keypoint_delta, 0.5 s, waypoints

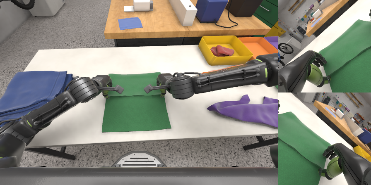R 107 474 347, -1 99 11, -10 -11 99, 44, tips 15 17 124, 21 76 125, 4 77 125, -13 76 121, -28 79 109. L -150 472 336, 0 99 11, -1 11 -99, 44, tips 15 -17 124, 21 -76 126, 4 -76 125, -13 -77 122, -27 -79 110. Base. Head 0 55. Camera 509, 0 82 57, 100 0 0

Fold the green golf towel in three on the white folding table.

R501465485501501496500500505t500500500i500500500m500500500r500500500l500500500 L503469485501499500500499500t500500500i500500500m500500500r500500500l500500500 B499500500
